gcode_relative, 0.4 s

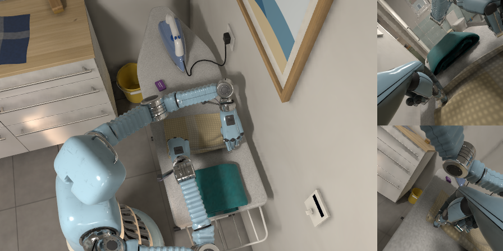R 379 181 896, 0 0 -100, 7 100 0, 0, tips 17 79 126, 19 93 127, 6 68 80, -10 65 58, -22 62 51. L 599 160 896, 0 3 -100, 7 100 3, 0, tips 18 -75 127, 16 -105 127, 7 -70 82, -9 -63 72, -20 -61 62. Camera 289 -427 2337, 11 44 -89, 97 -26 -1

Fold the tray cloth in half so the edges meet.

T1 G91 G1 X0.0 Y0.1 Z0.0
T2 G91 G1 X0.6 Y5.1 Z0.8
T2 M100 (thumb) -0.1 -6.0 -0.9
T2 M100 (index) 0.9 3.6 0.1
